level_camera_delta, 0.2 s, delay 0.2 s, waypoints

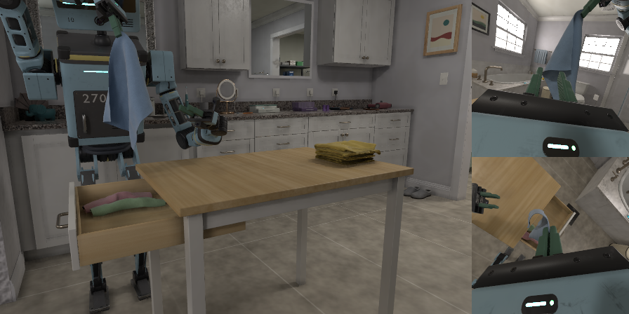R -369 -206 1063, 34 85 -40, -22 -35 -91, 2. L -181 33 1164, -53 -38 -76, -82 0 57, 30. Base. Camera 1017, 0 18 98, 100 1 0

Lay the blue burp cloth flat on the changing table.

R493500499500529500499 L482503494500500500500 B500500500
